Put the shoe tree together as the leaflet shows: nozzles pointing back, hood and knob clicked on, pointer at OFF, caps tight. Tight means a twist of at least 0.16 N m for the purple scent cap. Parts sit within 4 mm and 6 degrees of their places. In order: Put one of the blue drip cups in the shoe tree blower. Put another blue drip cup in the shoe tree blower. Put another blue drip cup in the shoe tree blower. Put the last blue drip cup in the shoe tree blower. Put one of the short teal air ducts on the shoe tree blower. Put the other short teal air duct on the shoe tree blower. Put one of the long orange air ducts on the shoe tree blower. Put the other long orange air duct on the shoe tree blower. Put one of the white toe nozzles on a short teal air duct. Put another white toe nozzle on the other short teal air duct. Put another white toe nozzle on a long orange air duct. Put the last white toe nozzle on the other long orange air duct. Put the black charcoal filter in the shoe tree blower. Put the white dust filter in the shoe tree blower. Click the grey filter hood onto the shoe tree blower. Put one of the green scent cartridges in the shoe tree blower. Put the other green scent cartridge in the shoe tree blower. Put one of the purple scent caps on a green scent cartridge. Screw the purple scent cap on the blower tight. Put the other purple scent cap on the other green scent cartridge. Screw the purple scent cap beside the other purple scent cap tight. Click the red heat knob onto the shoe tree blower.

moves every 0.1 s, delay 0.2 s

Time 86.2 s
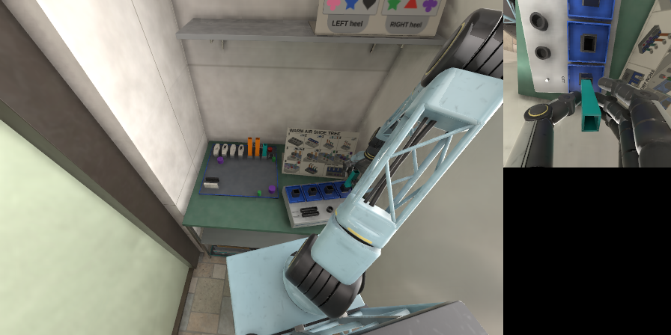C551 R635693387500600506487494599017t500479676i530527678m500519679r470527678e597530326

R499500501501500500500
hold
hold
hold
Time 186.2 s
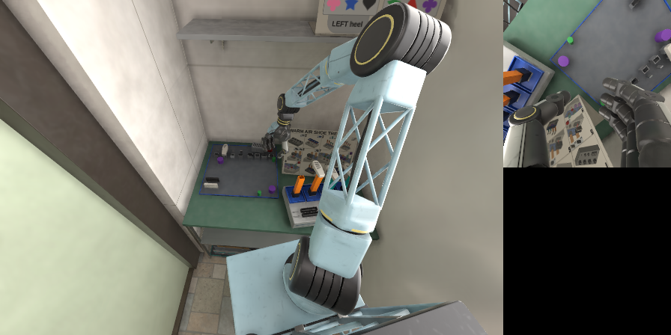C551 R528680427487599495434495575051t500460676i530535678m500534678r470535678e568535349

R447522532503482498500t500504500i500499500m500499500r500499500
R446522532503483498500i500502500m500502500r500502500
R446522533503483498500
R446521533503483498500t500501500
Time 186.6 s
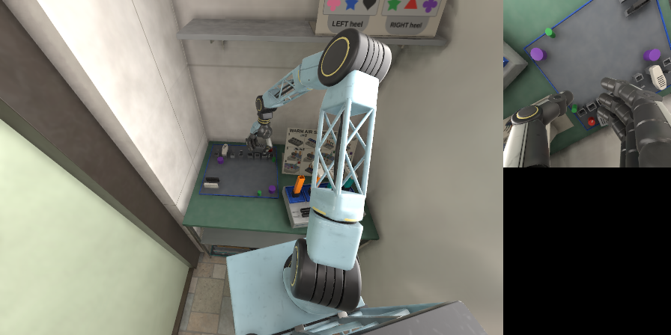C551 R507689440491599494418496557045t500463676i530532678m500532678r470532678e557548364

R447522533504482499500
R447522534504482499500
R447521534504482499500
R446521535504483499500
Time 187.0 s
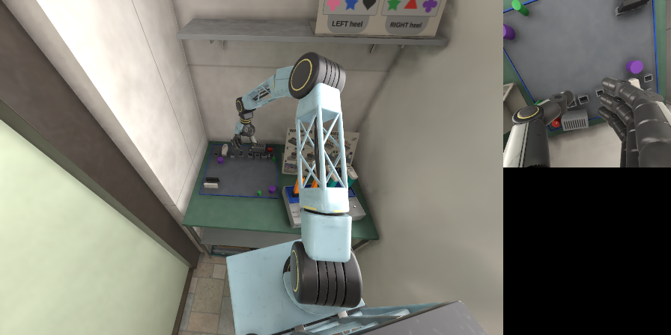C551 R486698453495600496406496534046t500464676i530533678m500533678r470533678e543564376

R446523535504484499500
R448526534504486500500
R454528531503490500500
R465529526502493500500
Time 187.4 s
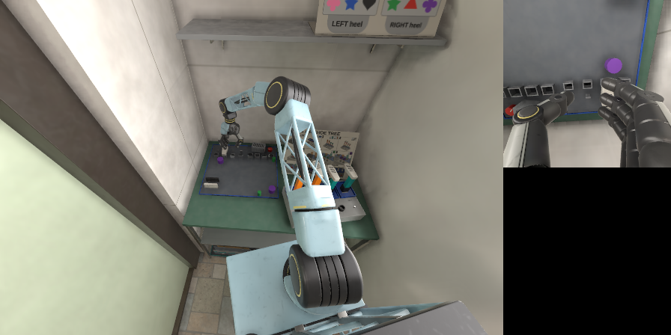C551 R467705466497600498401497515046t500464676i530533678m500533678r470533678e530579383

R480528517
R493525508
R500514502
hold
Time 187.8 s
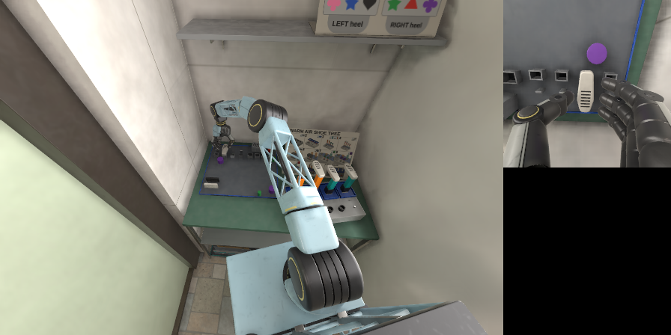C551 R454717474497600498400497506046t500464676i530533678m500533678r470533678e517601387

R501500500
hold
hold
hold
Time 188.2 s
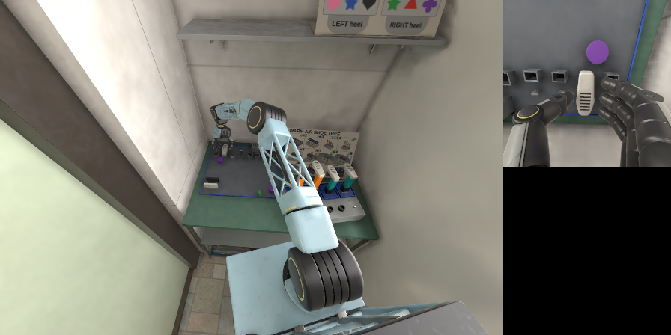C551 R454720475497600499400497506046t500464676i530533678m500533678r470533678e516603388

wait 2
R501500501
R502500503501500500500
R503501505
R502503504
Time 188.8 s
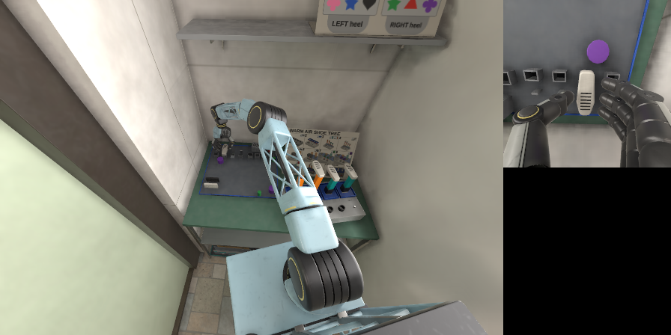C551 R455720475497600500400497506046t500464676i530533678m500533678r470533678e516603388

R501505502
R501506500
R501506500
R501506500
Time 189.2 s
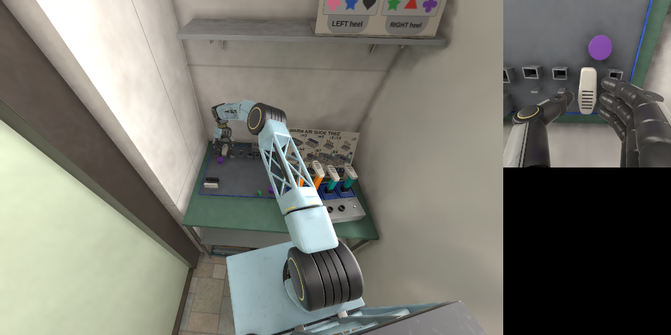C551 R455721476497600500400497506046t500464676i530533678m500533678r470533678e516605388

R500507500
R500506500
R500506500e502505501
R500505500e503506502
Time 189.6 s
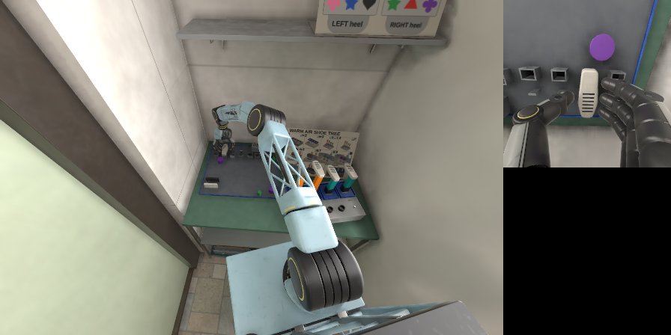C551 R455724476497600500400497506046t500464676i530533678m500533678r470533678e516606388

R500506500e503506501
R500506500e500504500
R500505499
hold
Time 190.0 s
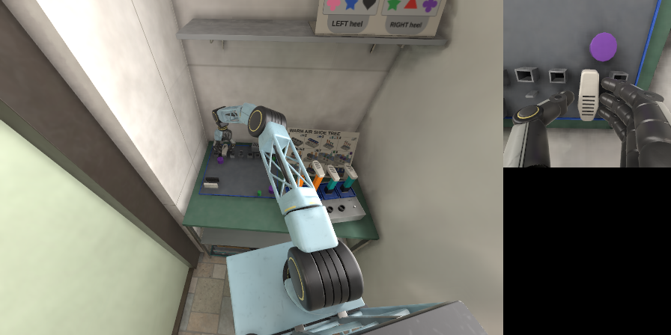C551 R455726476497600500400497506046t500464676i530533678m500533678r470533678e516609389

hold
hold
Rt500507500m500492500
hold
Rm500493500
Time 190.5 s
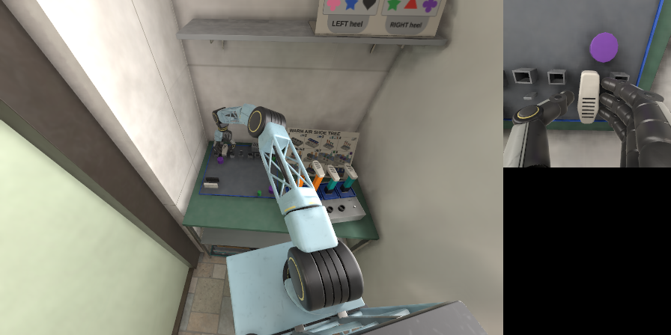C551 R455727476497600500400497506043t500465676i530533678m500532678r470533678e516609389

hold
Rt500504500m500494500
Rt500505499m500492500
Rt500506499m500492500
Rt500507498m500491499
Rt500508497m500489497
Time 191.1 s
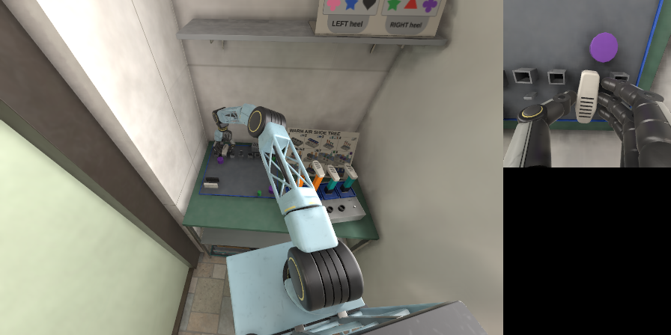C551 R455727476497600500400497506033t500470676i530533678m500526679r470533678e516609389

Rt500509497m500490497
hold
hold
R500490500
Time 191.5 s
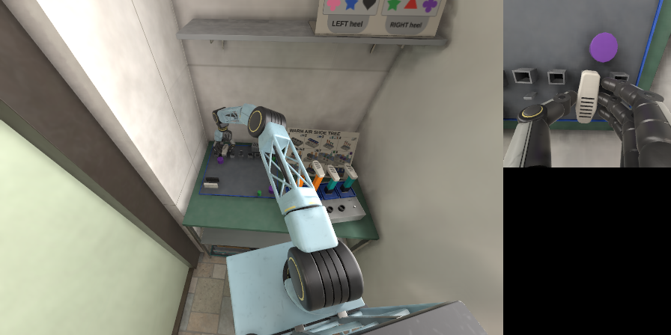C551 R455727476497600500400497506032t500471676i530533678m500527679r470533678e516609389

R501478499
R507463494
R515456487500499500500
R527459477500498500500
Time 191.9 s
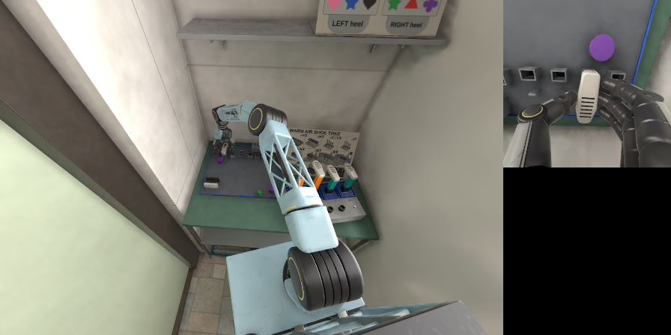C551 R456720475497600501400497506032t500472676i530533678m500527679r470533678e518602388

R537468468500498500500
R544473461499497500500
R546473459499497500500
R549473459499496500500e543450478
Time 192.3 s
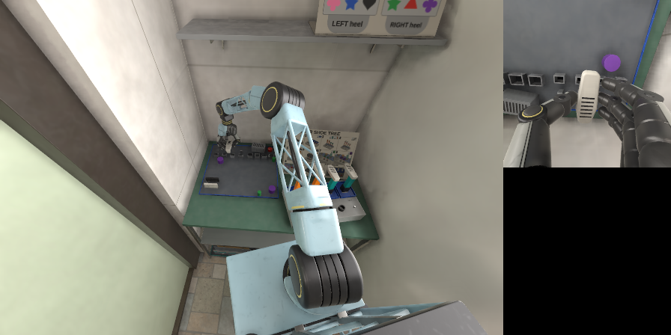C551 R469706464497600502400497503032t500472676i530533678m500527679r470533678e531578382

R550475461499496500500e543455476
R551476462498496499500e540459474
R550476461498497499500
R549476459498497500500
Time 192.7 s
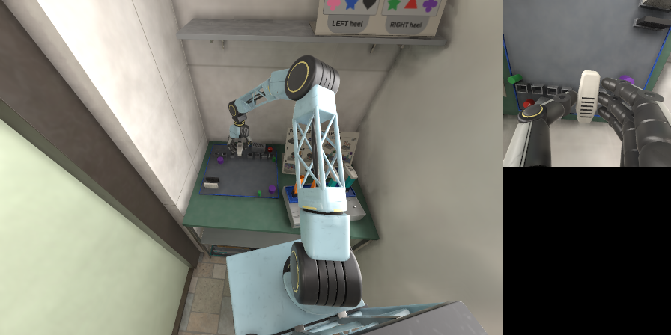C551 R489695448497600502400497497032t500472676i530533678m500527679r470533678e548558372

R550476459499496500500
R550476459499496500500
R549476459499496500500
R549476460499497500500
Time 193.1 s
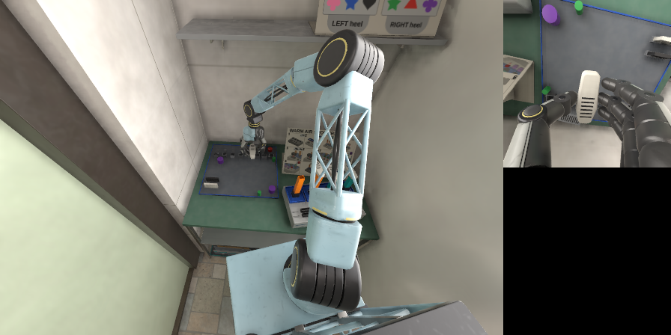C551 R508686431497600502400497492032t500472676i530533678m500527679r470533678e561542357

R550476461499497499500
R549474461498496499500
R548473461498496500500
R547473462499496500500e521475451
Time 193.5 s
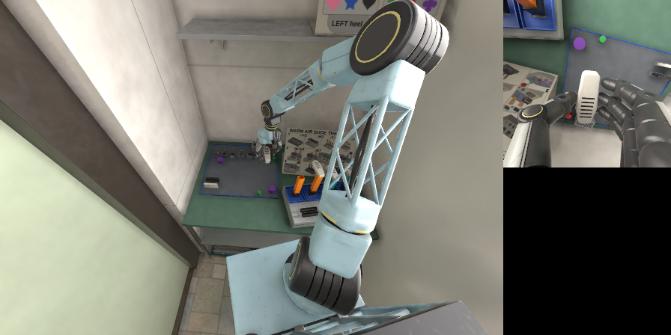C551 R526677417497600502401498488032t500472676i530533678m500527679r470533678e569532344

R545475462499497500500e516476451
R542477463499497500500
R542478464499497500500e494477453
R541484466e482479459
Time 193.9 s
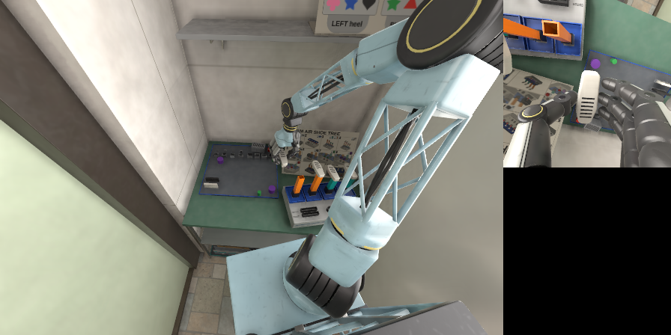C551 R546666400497600501402497483032t500472676i530533678m500527679r470533678e577519319

R537494470499499499500e485486471
R527507478e497495487
R516517489499499500500e506503504
R505517497e507506511
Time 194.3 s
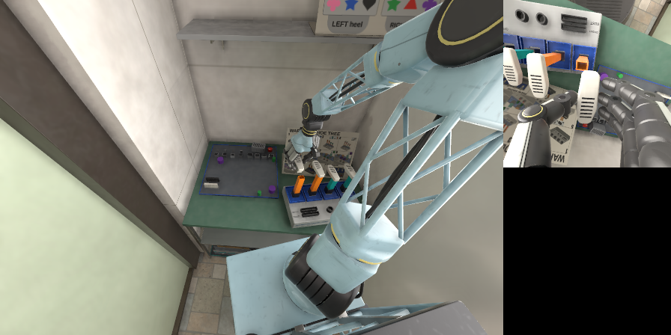C551 R561663388498600501402498481032t500472676i530533678m500527679r470533678e573512306

R500510501
hold
hold
hold
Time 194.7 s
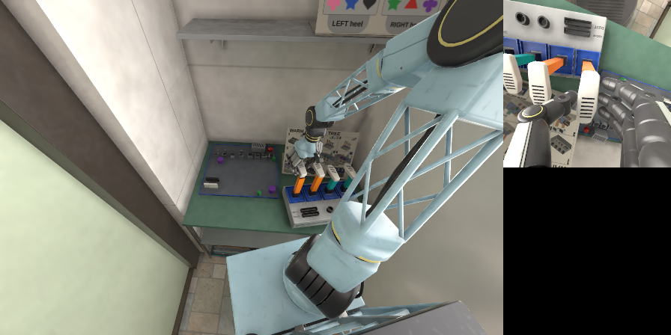C551 R562668387497600500402497480032t500472676i530533678m500527679r470533678e575514309

hold
R500501500500501500500
R501503500
R502505500500502500500
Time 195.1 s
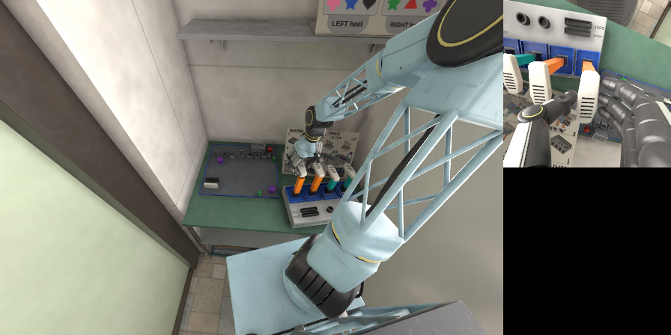C551 R562668387497600500402497480032t500472676i530533678m500527679r470533678e575514309

R502506500
R501506500
R500506500
R500506500
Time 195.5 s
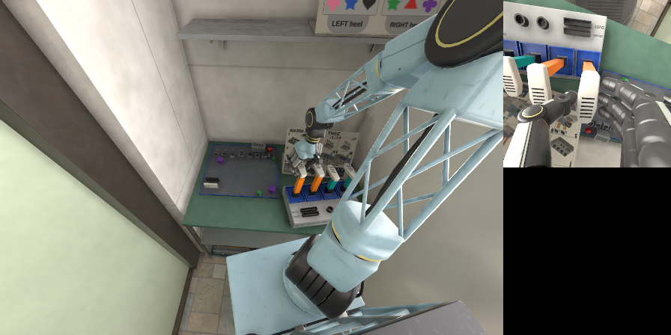C551 R563670387497600500402497482032t500472676i530533678m500527679r470533678e576515311

R500507500
R500507500
R500506500
R500505500
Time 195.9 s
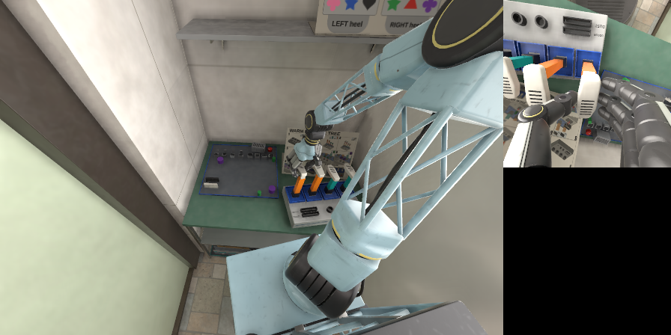C551 R563673387497600500402497482028t500474675i530533678m500525679r470533678e577516313

R500506500
R500507500
R500506500
hold
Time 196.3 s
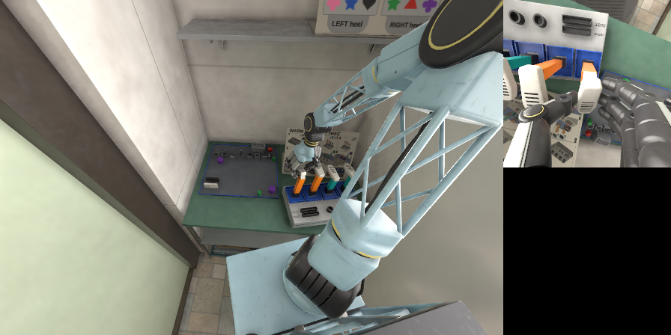C551 R563675387497600500402497482026t500475675i530533678m500524679r470533678e577517315

hold
hold
R500499500t500498501m500500499
Rt500499500m500499500
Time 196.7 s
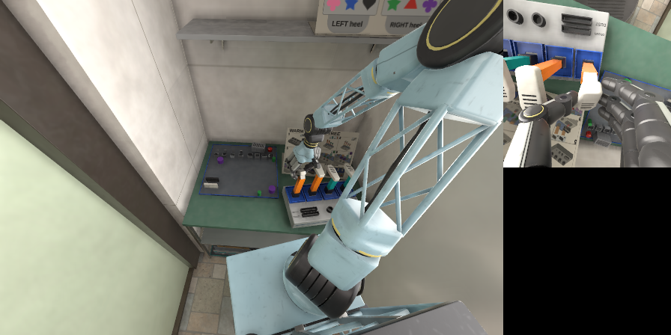C551 R563676387497600500402497482027t500474675i530533678m500525679r470533678e578517315

R500499500t500501500m500499500
Rt500501499i500501500m500499500r500501500
Rt500501499i500502500m500499499r500502500
Rt500500499m500499499
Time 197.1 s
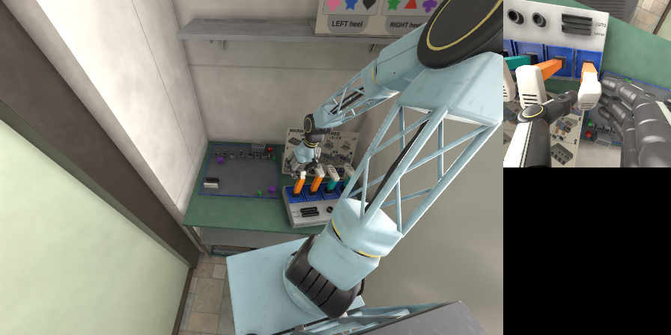C551 R563676387497600500402497482032t500472676i530533678m500528680r470533678e577517315

Rt500498499i500505500m500501499r500505500
Rt500491500i500506500m500506499r500506500
Rt500490500i500504500m500510498r500504500
Rt500493501i500501500m500507499
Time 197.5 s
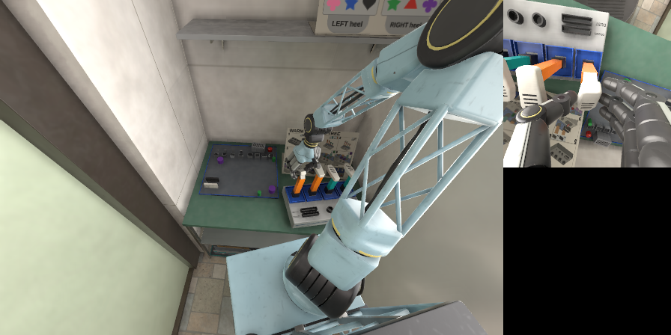C551 R563676387497600500402497482038t500469675i530538678m500530679r470538678e577517315

Ri500499500m500503500r500499500
Ri500498500r500498500
Ri500497500m500499500r500497500
Ri500497500m500499500r500497500
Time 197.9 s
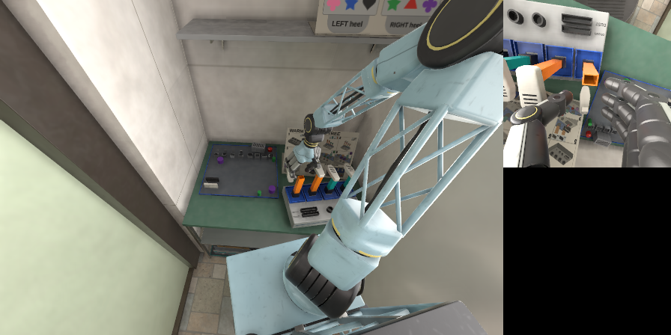C551 R563676387497600500402497482051t500462676i530539678m500537678r470539678e577517315

hold
hold
hold
hold
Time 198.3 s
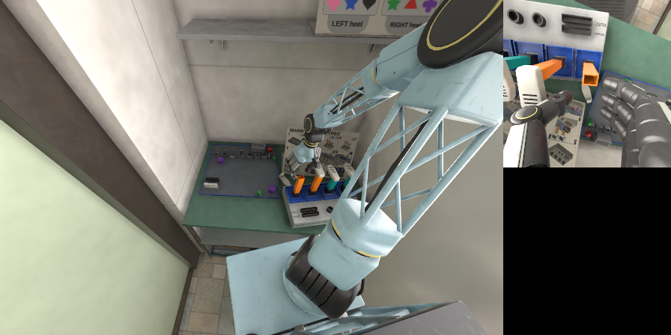C551 R563676387497600500402497482051t500462676i530536678m500536678r470536678e577517315

hold
R500489499t500503500i500497500m500497500r500497500
R500481501500499500500i500499500m500499500r500499500
R497487511498497500500t500509498i500495499m500496499r500496499
R493504524497495500500t500502500i500498500m500498500r500498500
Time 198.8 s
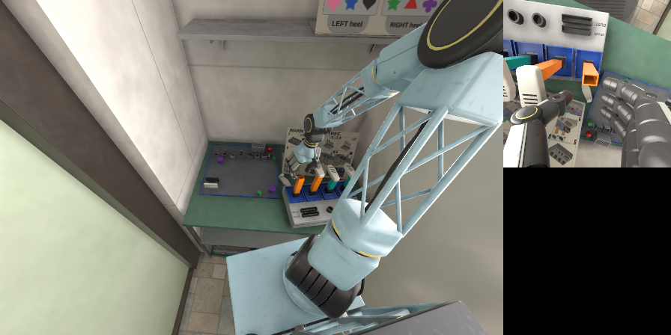C551 R562673387497600500402497482048t500463676i530535678m500534678r470535678e576515312

R490523534495493501500t500505499i500497500m500497500r500497500
R488535535495491501500t500498501i500500501m500500501r500500501
R487541533494491501500
R488544534494490500500i500501500
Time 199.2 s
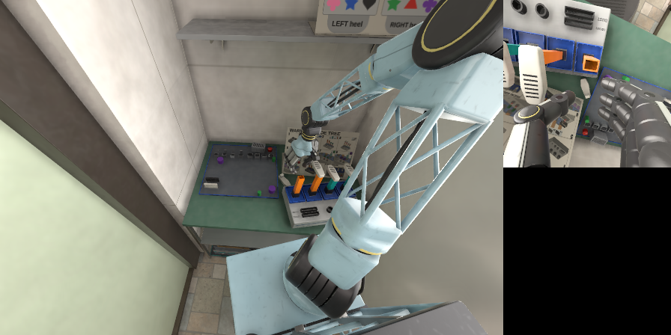C551 R560676396497600495403496474041t500468675i530532678m500532678r470532678e582524327

R489545534494490500500
R489547533495490500500
R490548533495490500500
R490550531495490500500
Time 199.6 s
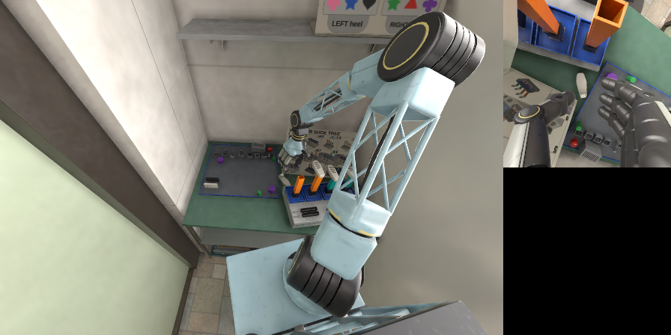C551 R556692408497599486407492463043t500466676i530533678m500533678r470533678e585538345

R490551527496491499500
R492545519498494499500
R495533509
R499518502501499500500
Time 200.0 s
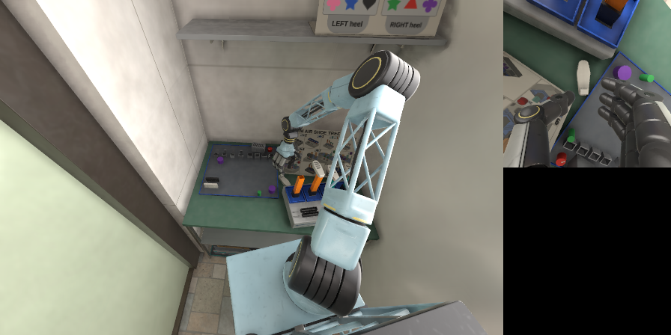C551 R551715421500597477414488451044t500466676i530533678m500533678r470533678e584563368

R501507499
hold
R500500500
hold
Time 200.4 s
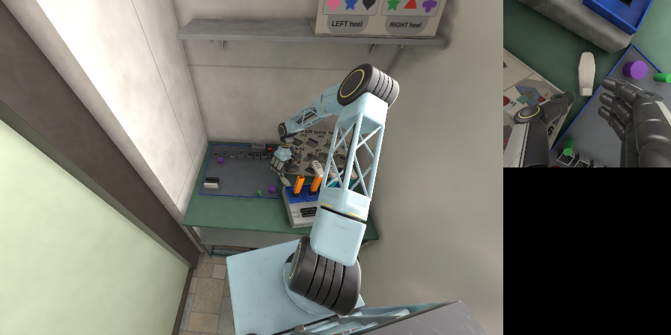C551 R551721423500597477414488450044t500466676i530533678m500533678r470533678e583567370

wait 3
R500502500
R500505500500501500500
R500507500
R500506500
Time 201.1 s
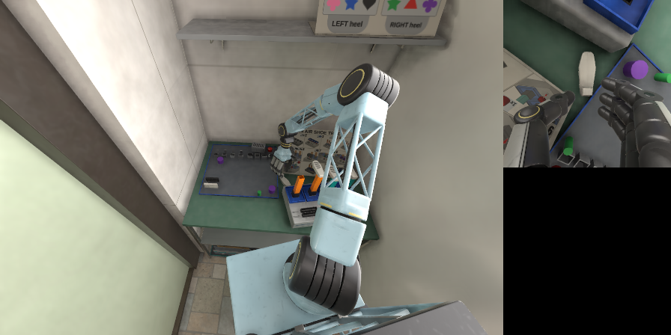C551 R551722423500597478414489450044t500466676i530533678m500533678r470533678e583567370

R500506500e503506503
R500506499
R500506499
R500505499
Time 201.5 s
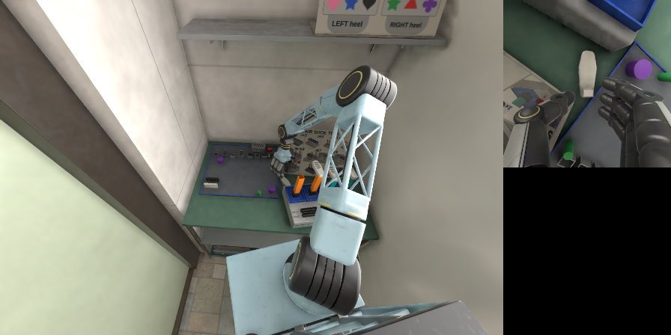C551 R551725423500597477414488450044t500466676i530533678m500533678r470533678e584569372

R499505499
R500506498
R500506498
R500506498
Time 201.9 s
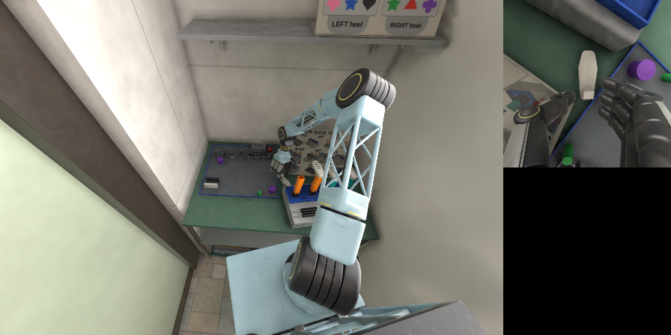C551 R551727423500597478414489450044t500466676i530533678m500533678r470533678e584571372

R500505498
hold
hold
hold
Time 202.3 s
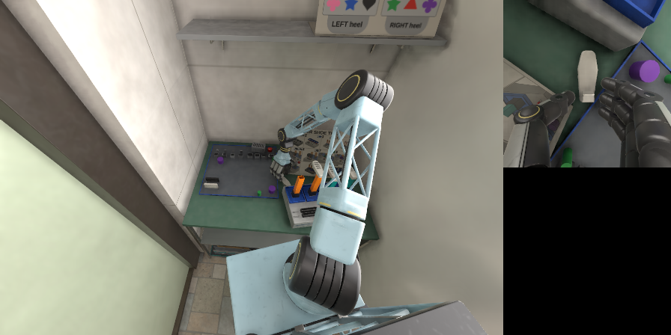C551 R551730422500597478414489450044t500466676i530533678m500533678r470533678e584572373

Rt500513500m500493501
hold
Rm500492501
Rm500491499
